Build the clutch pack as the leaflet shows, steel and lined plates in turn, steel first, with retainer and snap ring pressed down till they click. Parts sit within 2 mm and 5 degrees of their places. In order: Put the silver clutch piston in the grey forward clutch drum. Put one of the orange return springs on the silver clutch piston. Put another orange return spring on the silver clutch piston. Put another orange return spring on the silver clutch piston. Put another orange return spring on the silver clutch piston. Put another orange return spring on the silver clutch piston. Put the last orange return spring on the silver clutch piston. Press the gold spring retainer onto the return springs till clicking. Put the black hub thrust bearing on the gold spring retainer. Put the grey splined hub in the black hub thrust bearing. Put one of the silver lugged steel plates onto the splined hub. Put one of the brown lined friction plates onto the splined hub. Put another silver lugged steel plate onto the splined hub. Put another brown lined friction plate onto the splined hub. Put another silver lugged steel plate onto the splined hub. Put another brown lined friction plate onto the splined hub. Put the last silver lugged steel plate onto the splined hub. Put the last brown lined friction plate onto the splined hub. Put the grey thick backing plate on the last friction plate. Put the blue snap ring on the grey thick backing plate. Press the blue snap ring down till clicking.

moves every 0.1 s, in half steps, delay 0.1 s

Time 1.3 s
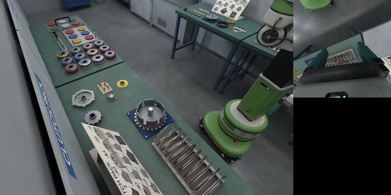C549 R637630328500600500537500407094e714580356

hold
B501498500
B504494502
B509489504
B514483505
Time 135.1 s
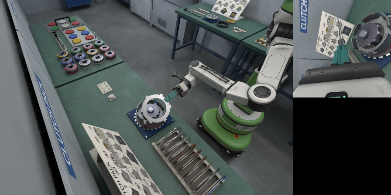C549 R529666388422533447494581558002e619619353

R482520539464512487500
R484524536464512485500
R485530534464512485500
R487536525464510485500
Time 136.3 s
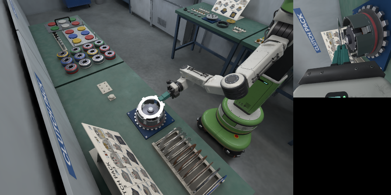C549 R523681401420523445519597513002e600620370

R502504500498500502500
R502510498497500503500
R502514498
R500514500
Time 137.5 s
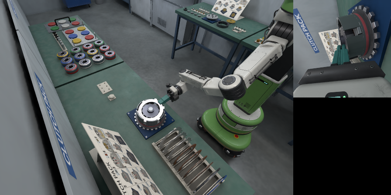C549 R523688400420522445518598512005e601624373

R505498505
R512500510
R519498512
R519494512
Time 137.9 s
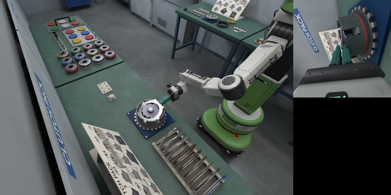C549 R524688401419522445518598512008e601624373

R517490513
R515488511
R508490507
hold
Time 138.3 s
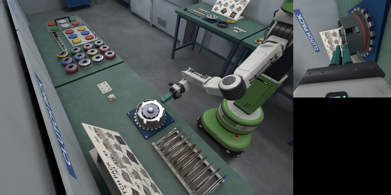C549 R528686404419522445518598512008e601624372

hold
hold
R495498495
R487498489
R480498484
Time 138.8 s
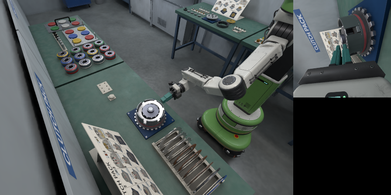C549 R527686403419522445518598512008e601624372

R479498486e503498495
R486498491e505500495
hold
hold
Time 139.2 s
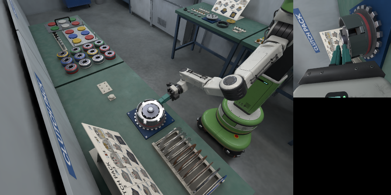C549 R523686401419522445518598512008e601623372

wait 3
R500500500
R500502500
R500506500
R500508500
R500508500
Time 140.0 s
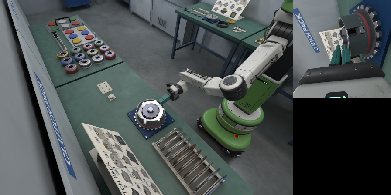C549 R523687401419522445518598512008e601623372

R500508500
R500508502
hold
R500502500
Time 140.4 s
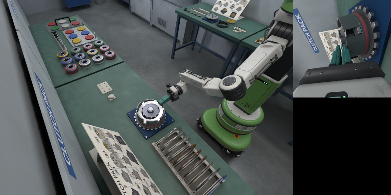C549 R523688401419522445518598512008e601625373

hold
hold
R502494500
R505488503
R512484510
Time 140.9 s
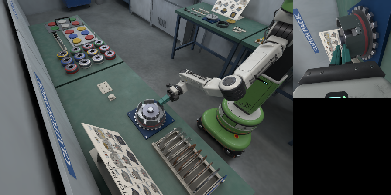C549 R523688401419522445518598512008e601624372

R521486514
R521490514
R517494511
hold
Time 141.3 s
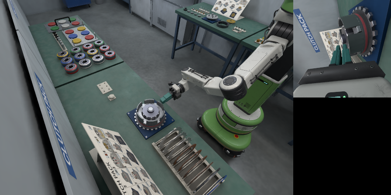C549 R527686403419522445518598512008e601623372

hold
hold
R506488501507500503509
R516476500513498505500
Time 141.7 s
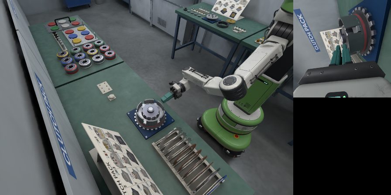C549 R528685404419522445518598512008e601624372

R532464487523494509500
R543460474529492512500
R550464458534490515500
R553474451534488515500
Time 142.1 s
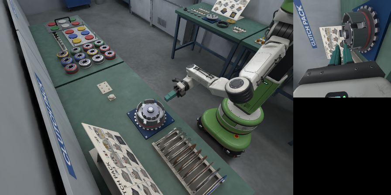C549 R534679401420525446512596527017e607621365

R551482446534488515500e579502441
R551486444534488515500
R551488442534488515500
R551490442534488515500
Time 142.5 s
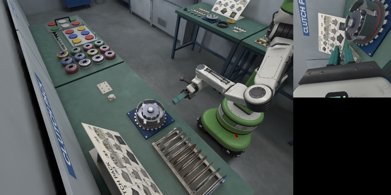C549 R545675390421530446499586550017e623621352

R550494440534488515500
R548496438534486515500
R547496436534486513500e602492469
R547496436534486513500
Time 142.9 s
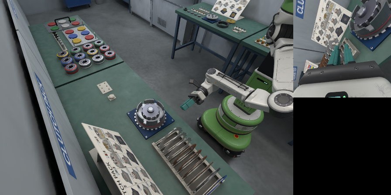C549 R555673378423535447485570569017e642619343

R545498437534484515500
R543500437532484513500
R541502434532484513500
R538502430532484513500
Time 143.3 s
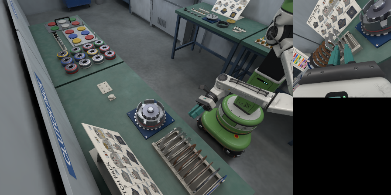C549 R564673365425540448470550581017e662617339

R533508429534484513500
R527510428534484513500e577490505
R518516426532482513500
R506520427532482513500
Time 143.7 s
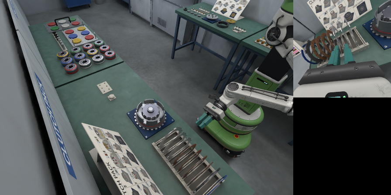C549 R571675350427545449457526586017e679613338

R489526433531482511500
R477530442527484510500
R472528459516490507500
R478520474507496503500
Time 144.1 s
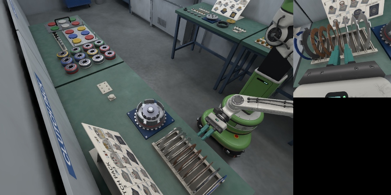C549 R570680336429550450444503583017e684615340

R486510491502500502500
R495502497
hold
hold
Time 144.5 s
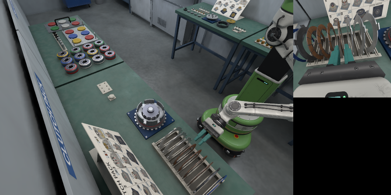C549 R567683333429550451443500582017e681616340

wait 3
R498502498
R495504497
R495504495
R495504495
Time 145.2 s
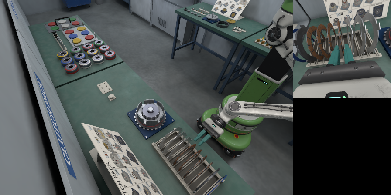C549 R566683332429550451443500582017e681616340

R495504495
R493506495
R493504495
R493504495498500500482
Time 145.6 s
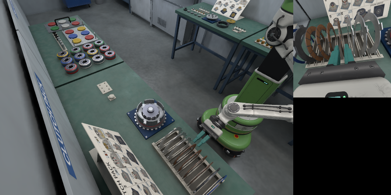C549 R565684331429550451443500582017e679617340

R495504497
R496504499
hold
hold
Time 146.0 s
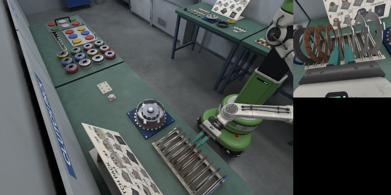C549 R564685330429550450443500582017e678618340

hold
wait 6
R500498502
hold
hold
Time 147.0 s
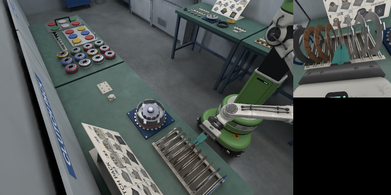C549 R564685331429550450443501582003e678618340

R500486500
R500470500
R498450500
R498434500498502500500
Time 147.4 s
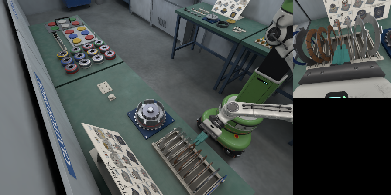C549 R564681331429550450443501582003e678615339

R498418502491506496500
R497410507480512492500
R491404514471516490500e495438487
R485402524469518490500e503468495
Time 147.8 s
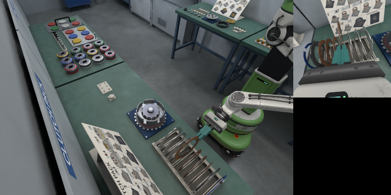C549 R563665332428549450448511585003e677602335

R477406536469518489500e500500500
R472414547469518489500e484504500
R463432564469516489500e461518498
R459444573467516489500e434506498
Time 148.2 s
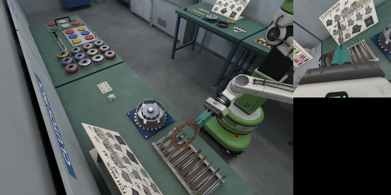C549 R558646340426544449461534586003e676598335

R453462582467516489500e409492498
R449474585466516487500e394480501
R448488589466516487500e384488512
R450496589466516487500e376476521
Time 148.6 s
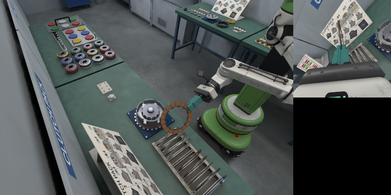C549 R548639357424539448475557579003e658597334

R450506589468514487500e373476528
R450512589468514487500
R450522587466514487500
R453528584466514487500
